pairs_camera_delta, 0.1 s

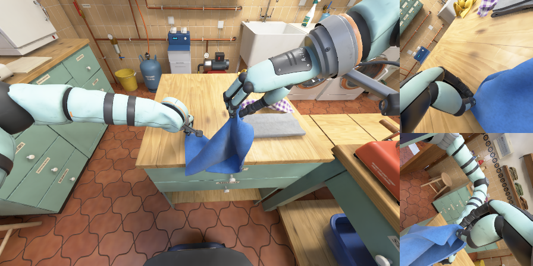R 71 -39 240, -24 42 88, -97 -6 -23, 0, tips 16 36 102, 18 50 105, 4 47 104. L -44 -1 536, -1 65 76, -22 74 -64, 1, tips 13 -35 102, 16 -48 104, 3 -49 105. Base. Head -3 34. Camera 1243, 1 -64 -76

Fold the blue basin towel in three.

R: position x=+0 y=+0 z=+0 thumb thumb_x=-1 thumb_y=+16 thumb_z=-8 index index_x=-1 index_y=-16 index_z=-7 middle middle_x=+0 middle_y=-4 middle_z=-2 | L: position x=-1 y=+0 z=+1 rotation rx=-0.1 ry=-0.1 rz=+0.1 grip=-1 thumb thumb_x=+3 thumb_y=-18 thumb_z=-9 index index_x=+1 index_y=+15 index_z=-6 middle middle_x=+1 middle_y=+7 middle_z=-4 | head pan=+0.0 tilt=+0.1
